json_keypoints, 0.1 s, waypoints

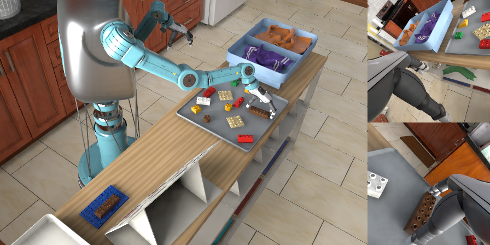R 662 -351 806, -1 -1 -100, 63 -78 0, 96, tips 15 -15 122, 21 106 124, 4 109 124. L 405 65 951, 0 0 -100, -100 0 0, 96, tips 15 12 123, 21 -106 124, 4 -106 125. Base. Camera -106 -1355 1915, 26 66 -71, 94 -33 3
{"right": {"points": [662.7, -350.0, 926.2, 625.2, -306.0, 806.1, 698.5, -395.9, 806.3], "thumb": [14.9, -14.9, 121.9], "index": [21.1, 106.3, 124.0], "middle": [4.5, 108.6, 123.8]}, "left": {"points": [404.5, 64.8, 1070.7, 346.5, 64.8, 950.7, 462.5, 64.8, 950.7], "thumb": [15.2, 12.0, 123.1], "index": [21.2, -105.7, 124.2], "middle": [4.1, -106.2, 125.3]}, "base": [0.0, 0.0, 0.000]}

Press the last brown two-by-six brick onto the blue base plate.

{"right": {"points": [662.0, -349.4, 923.0, 625.1, -305.5, 802.7, 698.1, -395.6, 803.3], "thumb": [14.9, -14.8, 122.0], "index": [21.1, 107.5, 122.6]}, "left": {"points": [405.2, 64.6, 1070.3, 347.2, 64.6, 950.3, 463.2, 64.6, 950.4]}, "base": [0.1, 0.2, 0.000]}
